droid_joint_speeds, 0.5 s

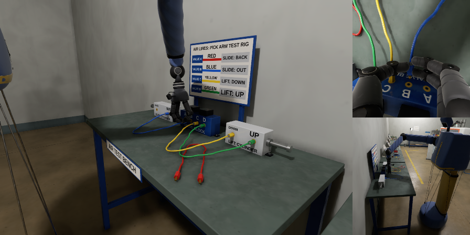R joints 94 29 -121 85 -69 0 54, 835 -268 51, -1 -17 -99, -3 98 -17, 4, tips 0 -16 159, 15 9 161, -15 13 161. Torso joints 848. Base. Camera 201 -1026 336, 60 76 -25, 79 -62 0

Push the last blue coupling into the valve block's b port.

[-0.01, -0.04, 0.01, -0.12, -0.01, 0.03, -0.01, 1.00, 0.000, 0.007, -0.005, 0.000, -0.006, -0.005, 0.000, -0.006, -0.003, 0.000, 0.000, 0.000, 0.000]
